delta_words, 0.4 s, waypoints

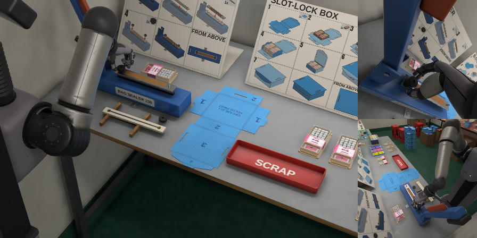R -216 1144 1535, 0 100 0, 70 0 71, 33, tips 13 17 104, 20 62 105, 5 63 105, -8 34 56. Camera 1239, -2 67 75, 100 3 0

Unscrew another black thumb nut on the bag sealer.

R left 3 away 1 close 33t502527492i499485497m499486496r500500499
